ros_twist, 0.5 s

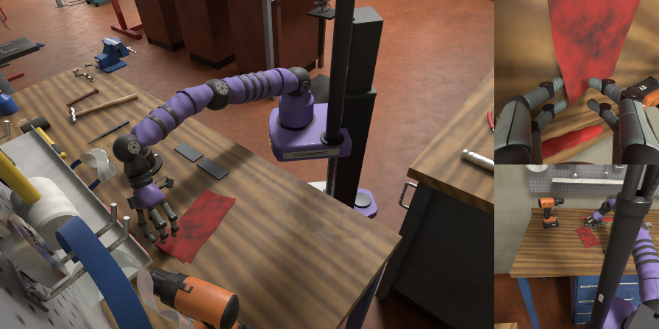R 494 606 914, -21 50 -84, -80 41 44, 33, tips 19 -26 146, 18 24 147, -18 24 146, -18 -24 147. Camera 186 1103 1618, 7 -73 -68, -99 0 -11

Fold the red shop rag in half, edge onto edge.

twist: {linear: {x: 0.024, y: -0.018, z: 0.026}, angular: {x: -0.43, y: -0.49, z: -0.18}}
gripper: {position: 0.036}
thumb: {thumb_x: 0.000, thumb_y: 0.002, thumb_z: 0.000}
index: {index_x: 0.000, index_y: 0.000, index_z: 0.000}
middle: {middle_x: 0.000, middle_y: -0.002, middle_z: -0.001}
ring: {ring_x: 0.000, ring_y: 0.005, ring_z: 0.000}
